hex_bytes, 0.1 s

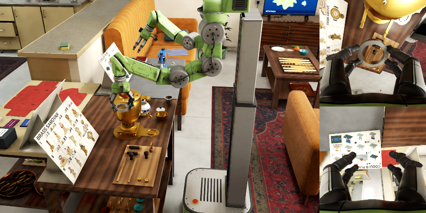R -164 755 2201, -51 86 10, -20 0 -98, 76, tips 18 -46 147, 18 46 147, -18 46 147, -18 -46 147. L -213 839 1507, 0 100 -1, 97 1 24, 59, tips 18 38 146, 18 -37 146, -18 -36 146, -18 37 146. Base. Camera 1111, -1 49 87, 100 2 0

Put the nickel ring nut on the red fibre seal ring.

8008008008008008006658008008008008008008008008008008008008E784672F80280361CA51800800800800800800800800800800800800800800800
